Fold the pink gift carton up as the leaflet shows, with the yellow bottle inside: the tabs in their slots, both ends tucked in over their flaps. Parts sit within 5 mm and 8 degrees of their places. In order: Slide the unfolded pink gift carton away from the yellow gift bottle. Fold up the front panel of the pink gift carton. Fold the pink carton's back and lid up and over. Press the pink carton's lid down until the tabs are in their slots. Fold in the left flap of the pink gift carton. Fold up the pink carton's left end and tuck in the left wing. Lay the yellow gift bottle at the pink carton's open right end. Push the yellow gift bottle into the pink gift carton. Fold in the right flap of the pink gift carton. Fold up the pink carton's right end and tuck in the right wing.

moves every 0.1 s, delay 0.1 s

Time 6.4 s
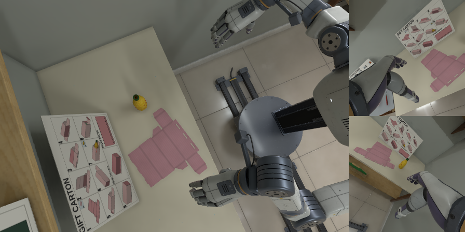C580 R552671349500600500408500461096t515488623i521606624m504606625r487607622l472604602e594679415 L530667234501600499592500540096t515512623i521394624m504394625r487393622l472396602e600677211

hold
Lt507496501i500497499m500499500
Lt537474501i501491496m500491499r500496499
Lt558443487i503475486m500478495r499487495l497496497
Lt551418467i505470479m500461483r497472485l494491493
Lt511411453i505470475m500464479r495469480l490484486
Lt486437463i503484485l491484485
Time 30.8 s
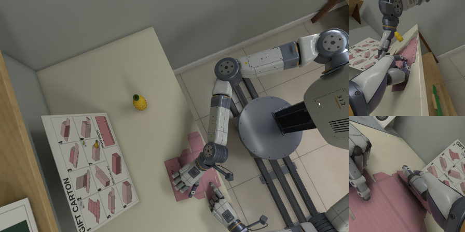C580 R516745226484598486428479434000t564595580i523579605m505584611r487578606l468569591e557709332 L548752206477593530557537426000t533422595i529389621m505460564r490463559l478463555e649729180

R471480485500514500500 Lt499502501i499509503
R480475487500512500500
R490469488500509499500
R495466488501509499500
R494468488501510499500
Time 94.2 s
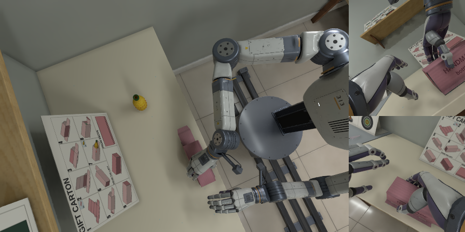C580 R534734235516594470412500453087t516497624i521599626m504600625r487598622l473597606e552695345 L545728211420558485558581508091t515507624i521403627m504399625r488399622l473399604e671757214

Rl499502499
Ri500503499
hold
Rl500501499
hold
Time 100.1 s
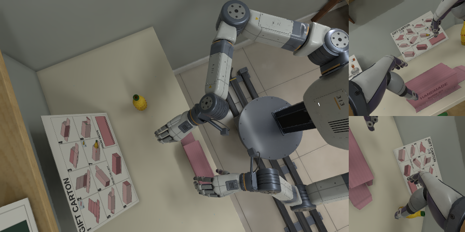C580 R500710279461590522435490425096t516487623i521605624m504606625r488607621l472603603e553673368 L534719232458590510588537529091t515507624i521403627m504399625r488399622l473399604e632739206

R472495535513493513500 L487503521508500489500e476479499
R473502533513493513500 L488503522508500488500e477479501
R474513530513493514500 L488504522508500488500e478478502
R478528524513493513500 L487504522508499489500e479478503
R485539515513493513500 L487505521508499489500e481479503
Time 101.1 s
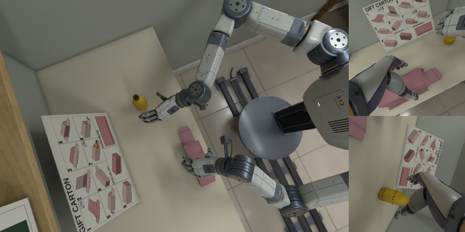C580 R480721301427557538454500411096t516487623i521605624m504606625r488607621l472603603e558679380 L525723251489594532594499534091t515507624i521403627m504399625r488399622l473399604e614722208

hold
hold
R500500500 L500500500
hold
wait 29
R489507506 L499510500
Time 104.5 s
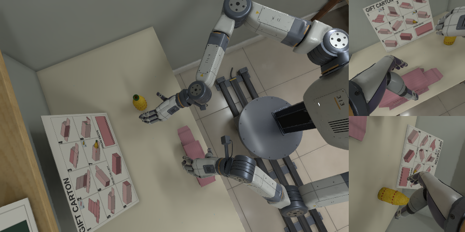C580 R480721301427557537454500411096t516487623i521605624m504606625r488607621l472603603e558679380 L525723251489594532594500534091t515507624i521403627m504399625r488399622l473399604e614722208

R479515511 L499520500
R476518513 L499527500
R480516510 L499525501
R484512508 L500516501
R487510507
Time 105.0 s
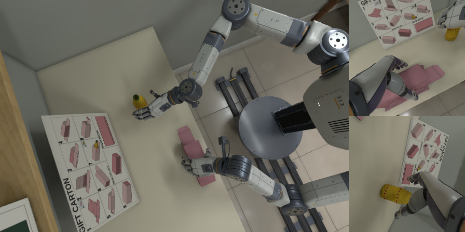C580 R471727306427557538454500411096t516487623i521605624m504606625r488607621l472603603e558681379 L525732251489594532594499534091t515507624i521403627m504399625r488399622l473399604e618726208

R488509506 L500500500
R490508505
R493505503
hold
R500500500
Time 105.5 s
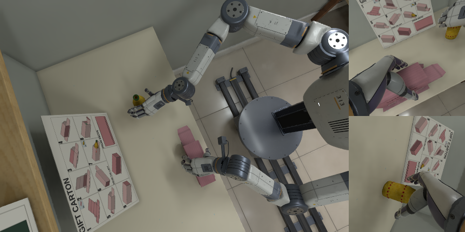C580 R466731309427557538454500411096t516487623i521605624m504606625r488607621l472603603e558683378 L525733251489594532594500534091t515507624i521403627m504399625r488399622l473399604e618727208

hold
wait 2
Rt499511502i500495501m500494500r500494500l500496502 Lt500494500i500498499m500505500r500504500l500516505
Li500498499l500518505
Rt500510502i500493501m500494501r500494500l500495502 Lm500505500r500504500l500516504
Rt500506500i500495500m500494500r500494500l500495502 Lt500495500i500496498m500505500r500504500l500509501
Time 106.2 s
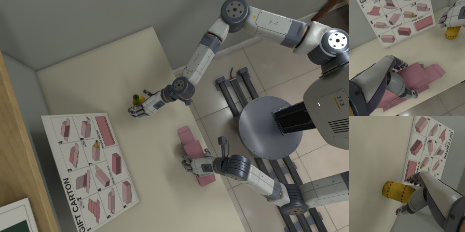C580 R466731309427557537454500411090t515496624i521601625m504601625r488601621l473597606e558683378 L525733251489594532594500534083t515502624i521405627m504403625r488402622l472415609e618727208

Rt500504500i500495500m500494500r500494500l500495502 Lt500495500m500505500r500504500l500506500
Rt500503500i500496500r500494500l499494502 Lt500495500m500505500r500504500l500505500
Rt500505500i500496500m500495500r500494500l499495501 Lt500495500i501491498m500505500r500504500l500505500
Ri500496500m500495500r500494500l499497500 Lt500499500m500505500r500504500l500502500
Rt500504500i500496500m500495500r500494500l499500499 Lt499500500m500505500r500504500
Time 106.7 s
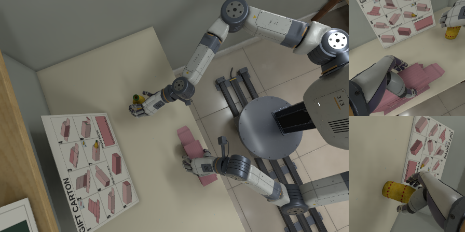C580 R466731309427557537454500411075t515503625i521593626m504593625r488592621l473584611e558683378 L525733251489594532594500534075t516496624i521402627m504410625r488408622l472423609e618727208

Rt500504500i500496500m500495500r500494500l499502498 Li500496499m500505500r500504500l501500500
Rt500504500i500496500m500495500r500494500l499503498 Lt499500500m500505500r500504500
Rt500504500i500496500m500495500r500494500 Lm500505500r500504500
Rt500504500i501496500m500495500r500495500l500498499 Lm500505500r500505500
Rt500504500i501495500m500495500r499495500l500495500 Lm500505500r500505500
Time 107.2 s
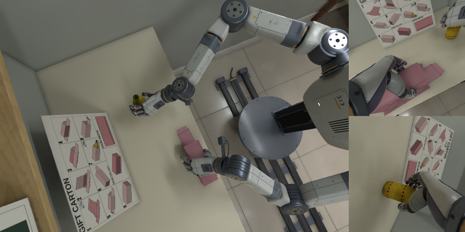C580 R466731309427557537454500411062t515509625i520587625m504586625r488583621l472585609e558683378 L525733251489594532594500534075t515497624i521396625m504417625r488414622l472423609e618727208

Rt500504500i500495500m500495500r499495500l500494500 Lt500496501i500501501m500501500r500497500l500491501
Rt500504500i500495500m500495500r500495500l500494500 Lt500488500i500505501m500501499l500487500
Rt500504500i500495500m500495500r500495500l500495500 Lt501481500i500508502m500502499
Rt500504500i500495500m500495500r500495500l500494500 Lt500482499i500507502m500505499l500497499
Rt500499500i500495500m500501500r500496500l500495500 Li500503501m500510499r500501500
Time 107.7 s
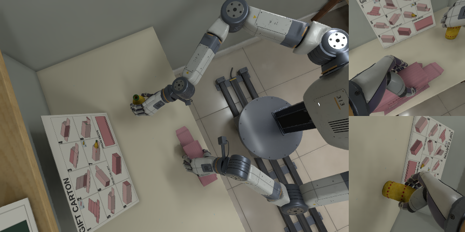C580 R466731309427557537454500411051t515513625i521580626m504579625r487576621l473576609e558683378 L525733251489594532594500534066t516491625i521406627m504415625r488412622l472410609e618727208

Rt500504500i500498500m500499500r500499500l500501500 Lt499489499i500501500m500513498
Rt501512498i500496499m500498499 Ll500501500
Rt501519497i500493499m500495499 Lt499489499i500501500m501514498r500502500
Rt501518497i500492499 Lt499488499l500502500
Rt501518497i499489499m500493499r500498500l500498500
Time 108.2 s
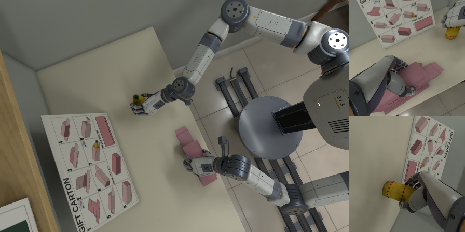C580 R466731309427557537454500411049t515515624i521579625m504579625r487574621l473576609e558683378 L525733251489594532594500534064t516491625i521408628m504415625r488414622l472412609e618727208

R500493500498500498500t501523496i499486498m500491499e499491500
R499481500495501495500t502524495i499485498
R501472500491503492500t501525495m500491498r500497500
R506475499488504489500 Lt498486499i500501500
R511482498486504488500
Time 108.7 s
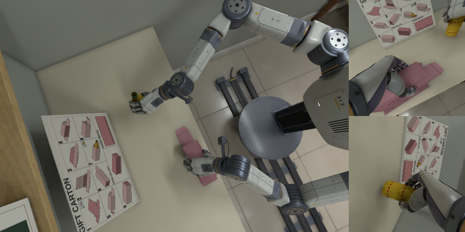C580 R466725309433566534452496413048t516516624i521578625m504578625r487572622l473574609e558678379 L525733251489594532594500534064t516491625i521408628m504415625r488415622l472414609e618727208

R515489497486504488500
R517493496486504488500
R518497496486504488500r501497499
R518499496486504488500
R518500497486504488500
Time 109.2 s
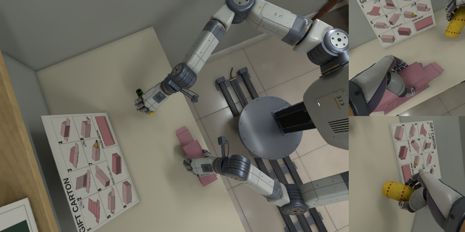C580 R475721306451585519444485419048t516515624i521578626m504578625r487572621l473574609e560676383 L525733251489594532594500534064t516491625i521409628m504415626r488415622l472414609e618727208

R518500496486504488500
R518500496486504488500
R518501497486504487500t500526494r500498500
R518501497486504487500
R517501497486504488500e507500511
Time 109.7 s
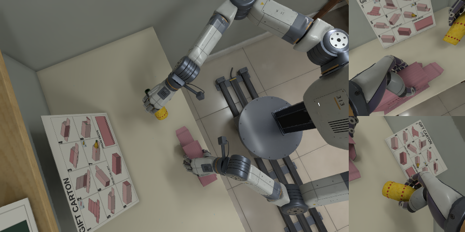C580 R486722303471596499434479428048t516515624i521578626m504578625r488572621l473574609e563678388 L525733251489594532594500534064t516491625i521409628m504415626r488415622l472414609e618727208

R518501496486504488500
R517503497486504488500
R517504496486504487500
R516506495486504488500
R515508493486504488500
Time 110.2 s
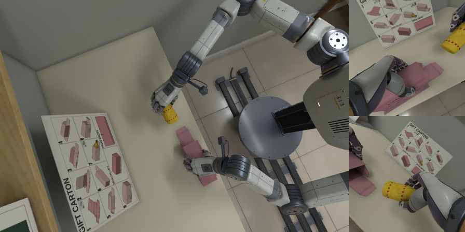C580 R495724300491597476425478438047t515516624i521578626m504578625r487572622l473574609e566679393 L525733251489594532594500534064t516491625i521409628m504415626r488415622l472414609e618727208

R514511493486504488500
R511512492486504487500
R509514491486504487500
R507515490486504488500
R506517488488503490500
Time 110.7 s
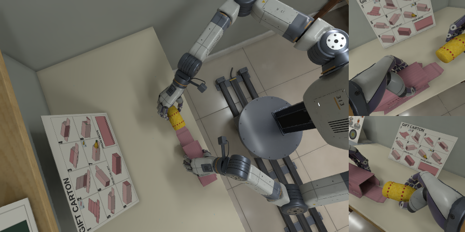C580 R502730295509587452416481449047t515516624i521578626m504578625r487572622l473574609e568684396 L525733251489594532594500534064t516491625i521409628m504415626r488415622l472414609e618727208

R506518487493502494500
R506515489497501497500e497503495
R504508494
hold
hold
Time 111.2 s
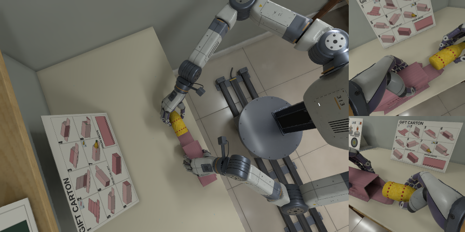C580 R505736290514582444413483453047t515516624i521578626m504578625r487572622l473574609e567687394 L525733251489594532594500534064t516491625i521409628m504415626r488415622l472414609e618727208

hold
R505503494497501499500
R509507488495501498500
R512508484495501497500
R510505483
R511502482
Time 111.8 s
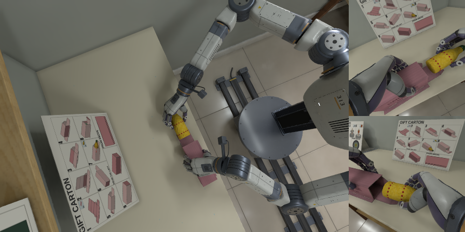C580 R507738286515578440412483455047t515516624i521578626m504578625r487572622l473574609e567689393 L525733251489594532594500534064t516491624i521409628m504415626r488415622l472414609e618727208

R511501481
R510500482
R510500482
R510501482
R509504484
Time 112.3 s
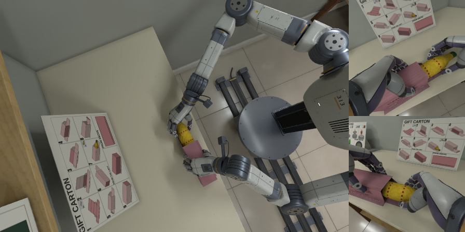C580 R513739276516578439412483456047t515516624i521578626m504578625r487572622l473574609e565690389 L525733251489594532594500534064t515491624i521409628m504415626r488415622l472414609e618727208

R505503489
R502501496
hold
hold
hold
R500500500t500519497i500489499m501494499
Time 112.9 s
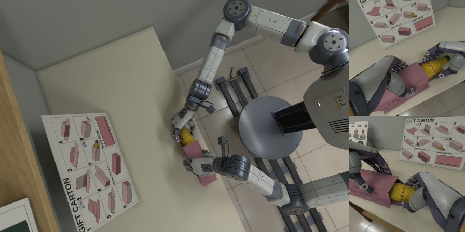C580 R515740272516578439412483456047t515516624i521578626m504578625r487572622l473574609e564693386 L525733251489594532594500534064t515491624i521409628m504415626r488415622l472414609e618727208

Rt500507500i500496500m500498500r500499500
Rt500499500i500501500m500501500r500501500l500501500
Rt500497500i500503500m500503500r500504500l500504500
Rt500496500i500506500m500505500r500506500l500506500
Rt500484499i500517499m500517499r500521500l500519498
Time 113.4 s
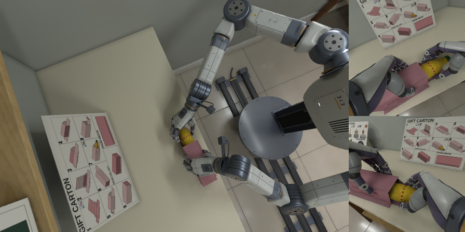C580 R515740272516578439412483456053t514513625i521580626m504580625r487574622l473577609e564693386 L525733251489594532594500534064t515491624i521409628m504415626r488415622l472414609e618727208

Rt501481500i500518500m500518500r500523500l500521496
Rt501486500
Ri500504500r500508499l500506498
Rm500501500
Rl499501500
hold
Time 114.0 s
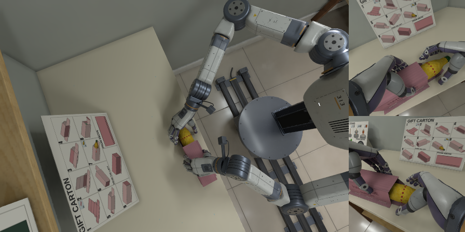C580 R515740272516578439412483456089t515494625i521598626m504599625r487599621l473599605e564693386 L525733251489594532594500534064t515491624i521409628m504415626r488415622l472414609e618727208

R500497502
R497484514e503484511
R494470526500499501500t500501500e508477520
R491471530499495504500e511479522
R492484525499491507500
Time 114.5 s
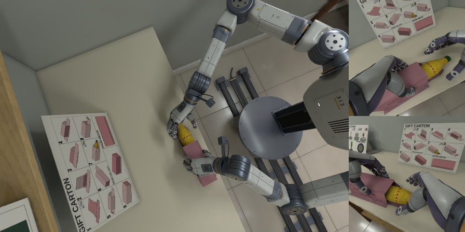C580 R513732278515578439413482455088t515495625i521598626m504599625r487599621l472599605e565688390 L525733251489594532594500534064t515491625i521409628m504415626r488415622l472414609e618727208

R491495519498488510500
R491500516498486512500
R491504515498485513500
R491505515498485513500
R492506514497486513500
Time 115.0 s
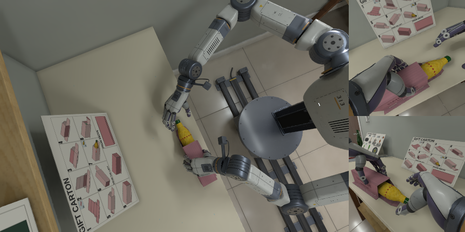C580 R509731288514579440430465437088t515495625i521598626m504599625r487599621l472599605e570691395 L525733251489594532594500534064t515491625i521409628m504415626r488415622l472414609e618727208

R492507513497486513500
R492508513498486513500
R492507514498485512500
R492507514498485512500
R492507514497486513500
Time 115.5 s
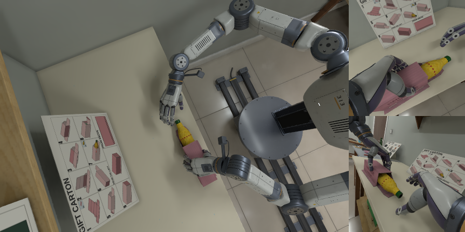C580 R505734295512579440457450425088t515495625i521598626m504599625r487599621l472599605e571702393 L525733251489594532594500534064t515491625i521409628m504415626r488415622l472414609e618727208

R492507513497486513500
R492507513498486513500e492505486 Lt498486499
R491507513499486512500
R491507514499486513500
R491507514498485512500
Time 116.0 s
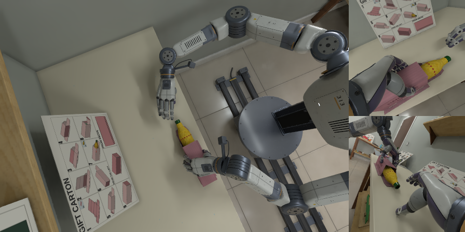C580 R501738302509579440489440420088t515495625i521598626m504599625r487599621l472599605e568706386 L525733251489594532594500534064t515491624i521409628m504415626r488415622l472414609e618727208

R492507514498486512500
R495507509499491507500t498496499
Rt497493499
Rt495489498
Rt494487497
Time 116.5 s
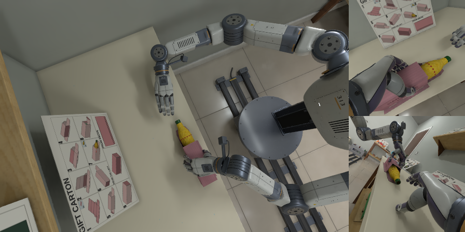C580 R498738307508579439510438422080t519504626i521598626m504599625r487599621l472599605e564707378 L525733251489594532594500534064t515491624i521409628m504415626r488415622l472414609e618727208

R498505500t493485496
Rt493484496
Rt492484496
R499506501t502498500i500503499
Rt527515500i502515495m500509500r500504500
Rt552542489i503528487m500524498r499512497l498505498
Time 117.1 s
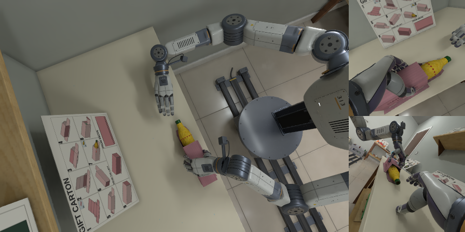C580 R498738306508579439510438422083t517501625i521599625m504599625r487599621l472599605e564707378 L525733251489594532594500534064t515491624i521409628m504415626r488415622l472414609e618727208

R500505500500500500500t555568470i505536478m500541487r497530489l493514491
Rt523581454i504531476m501542478r496537481l490520485
R500499500t491565459i503518483m501529480r496531480l491518483
Rm501513489
Rt487514492i501500499m500502498r499506494
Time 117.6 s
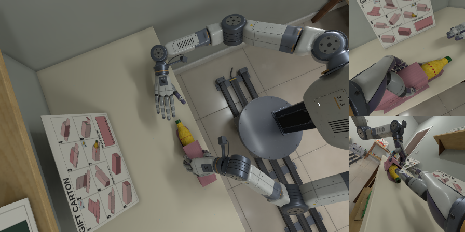C580 R498740307507579439510439422042t572587585i526642599m504648607r483638604l463618591e564707378 L525733251489594532594500534064t514491624i521409628m504415626r488415622l472414609e618727208

Rt494499505i501494507m500481514r500492507l499500500
Rt491489513i502481517m500424519r503446523l502479513
Rt483483516i502474520m501394483r507402499l511436509 Lt500487499
Rt475482512i502480514m501414448r507408456l516420477
Rt478490507m501461446r508448441l512443453
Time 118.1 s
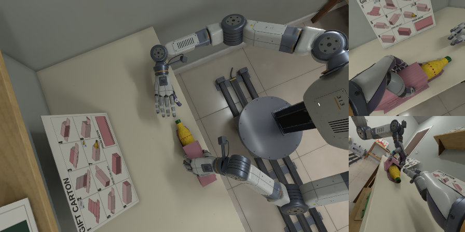C580 R498740307507579439510439422000t555589589i529626613m504578622r482588621l466594604e564707378 L525733251489594532594500534064t514491624i521409628m504415626r488415622l472414609e618727208

Rt486495501i500496502r503490458l507479457
Ri499493503r499500486l503499481
Rt501493497m500501494r500501495l501501494
R502507499t500498499
R506519496500501500500t500497500
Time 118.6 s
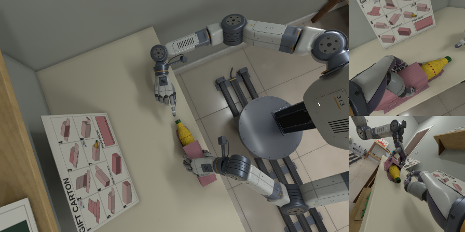C580 R498740307507579439510439422000t533581595i529611621m505539568r490537560l478537556e564707378 L525733251489594532594500534064t514491624i521409628m504415626r488415622l472414609e618727208

R507527495500502500500
R505525495t500498500
R503518494
R504510491
R506504489
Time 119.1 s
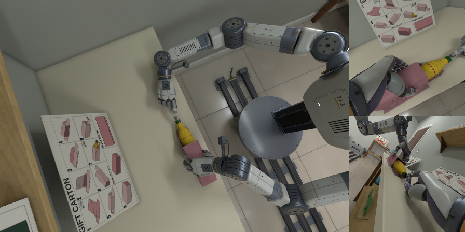C580 R500750304506579439509439422000t533578594i529610621m505540564r490538559l478538555e566712377 L525733251489594532594500534064t515491624i521409628m504415626r488415622l472414609e618727208

R506501488e501499503 Lt501486499
R508500485
R511500479
R514500475
R514500474
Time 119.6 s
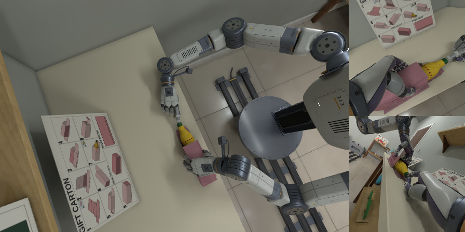C580 R504751297506579439509439421000t533578594i528609622m505540564r490538559l478538555e567713378 L525733251489594532594500534064t515491624i521409628m504415626r488415622l472414609e618727208

R514500474
R514500474i501501499
R514500474
R514500474e499502496
R513500476i500501500e499501496
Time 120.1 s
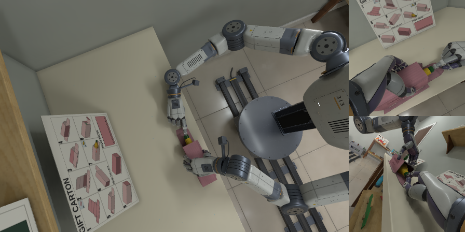C580 R511751284506579439509439421000t533578594i529609621m505540564r490538559l478538555e568716377 L525733251489594532594500534064t515491624i521409628m504415626r488415622l472414609e618727208

R511500481e499501497
R509500486
R508500488i500501500
R506500491
hold
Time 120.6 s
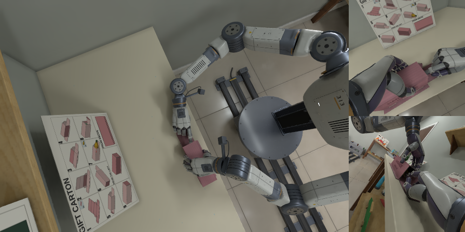C580 R516751274506579439509439421000t533578594i529609621m505540564r490538559l478538555e568717375 L525733251489594532594500534064t515491624i521409628m504415626r488415622l472414609e618727208

hold
R500500500
hold
R498499502501500500500
R491495513506500501500
R482491525511500501500
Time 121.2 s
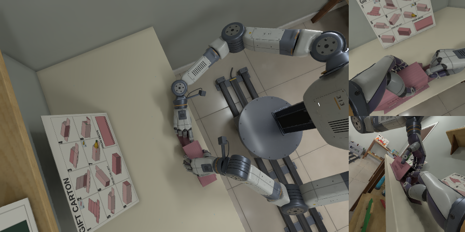C580 R517751273506579439509439421000t533578594i529610622m505540564r490538559l478538555e568717375 L525733251489594532594500534064t515491624i521409628m504415626r488415622l472414609e618727208

R475491529515500502500
R471496523516499502500
R466499504511500501500e482483474
R467502486e481491460
R485503477
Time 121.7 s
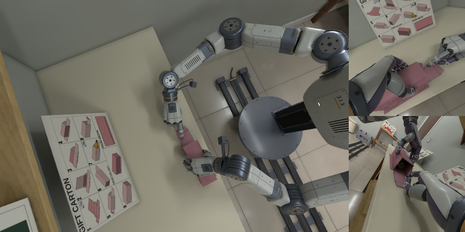C580 R504749284505590458510457410000t533578594i529610621m505540564r490538559l478538555e561707372 L525733251489594532594500534064t515491624i521409628m504415626r488415622l472414609e618727208

R505503479
R518503491499500501500
R522503502498500500500
R520504504495500500500
R517505499494500499500i501499500
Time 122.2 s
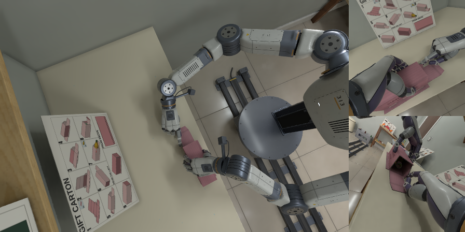C580 R505750277504590457510457410000t533578594i528611621m505540564r490538559l478538555e560708369 L525733251489594532594500534064t515491624i521409628m504415626r488415622l472414609e618727208

R510504498
L499500500500499500500
R502501498 Lt503484499
Ri504500500
Ri505500500
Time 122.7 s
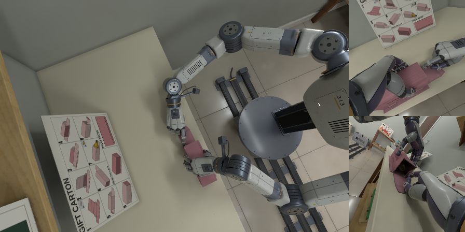C580 R509751277505588452509452413000t533578594i525609621m505540564r490538559l478538555e563711372 L525733251489594532594500534064t514492624i521409628m504416626r488415622l472414609e618727208

Ri505501500
Ri506501499
hold
Ri505501499
hold
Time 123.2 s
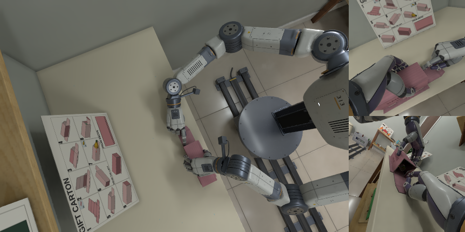C580 R510751277505588452509452413000t533578594i529608622m505540564r490538559l478538555e563711372 L525733251489594532594500534064t514492624i521409628m504416626r488415622l472414609e618727208

hold
R501500499499499501500
Ri502502499
R500500499500499500500i501503499
R500500499
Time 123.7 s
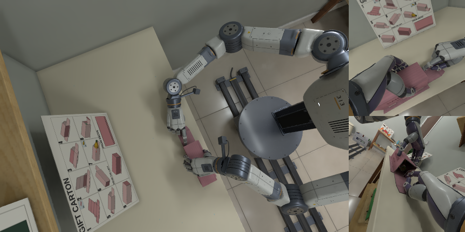C580 R510751277505587452510452413000t533578594i531608622m505540564r490538559l478538555e563711372 L525733251489594532594500534064t515492624i521409628m504416626r488415622l472414609e618727208

R505502497497501500500i500503499
R511503494493502500500i500503499 L500500500
R512505491492502499500
R507505488492501499500i500503499e504510497
R502504487494500499500i500503499e501507492
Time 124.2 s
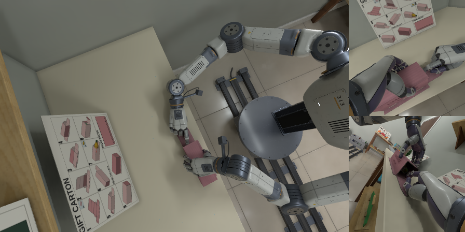C580 R513752275504584446508446416000t533578594i530609621m505540564r490538559l478538555e566715373 L525733251489594531594500535064t516492624i521409628m504416626r488415622l472414609e618727208

R499502488496500500500
R498502492498500500500
Rt500499501
hold
R499501500t500498502i499502500
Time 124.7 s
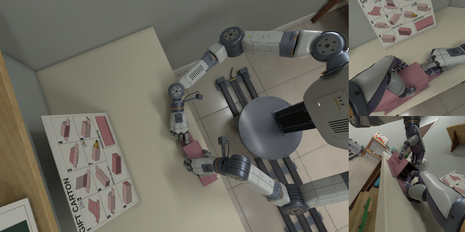C580 R513753270505580440507440420000t533579593i530610621m505540564r490538559l478538555e566717370 L525733251488594531594500535064t516491624i521409628m504415626r488415622l472414609e618727208

hold
hold
hold
R496501498500497500500t499497502i498501499
R494501497500495500500i498500499
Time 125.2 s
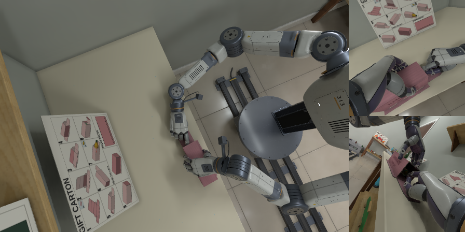C580 R513753270505580440507440420000t533579593i530611622m505540564r490538559l478538555e566717370 L525733251488594531594500535064t516491624i521409628m504415626r488415622l472414609e618727208

R495501497500496500500t499497503i498501499 Lt500487500
hold
Lt498487499
Ri499501500
Rt500497503
